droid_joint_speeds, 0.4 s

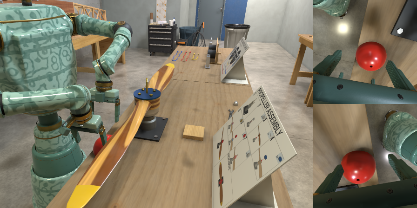R joints 64 42 -76 95 -130 93 101, 459 -183 936, -4 20 -98, -98 -19 0, 100. L joints 92 4 -109 85 -109 70 164, 436 -66 973, 3 -19 -98, 98 20 -1, 100. Torso joints 411. Base. Camera 967 -705 1433, -37 82 -44, 91 42 0

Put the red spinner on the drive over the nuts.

[0.00, 0.00, 0.00, 0.00, 0.00, 0.00, 0.00, 0.09, -0.14, -0.02, -0.05, -0.09, -0.08, -0.12, -0.02, 0.09, 0.000, 0.000, 0.000, 0.000]
